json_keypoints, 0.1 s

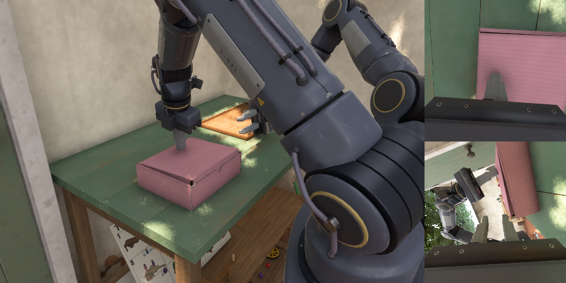R 436 -176 111, 8 100 -3, -23 -2 -97, 26. L 533 -18 82, 13 -21 -97, -99 1 -14, 0. Base. Camera 37 538 427, 53 -74 -41, -82 -58 0
{"right": {"points": [426.8, -295.1, 114.7, 441.5, -175.2, 132.8, 430.9, -175.9, 88.3]}, "left": {"points": [516.5, 7.3, 197.8, 522.7, -17.9, 80.2, 542.5, -18.0, 83.0]}, "base": [0.0, 0.0, 0.000]}

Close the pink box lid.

{"right": {"points": [426.7, -295.1, 114.8, 441.5, -175.1, 132.8, 430.9, -175.9, 88.4]}, "left": {"points": [515.9, 7.9, 194.5, 521.9, -17.4, 76.9, 542.3, -17.6, 79.8]}}
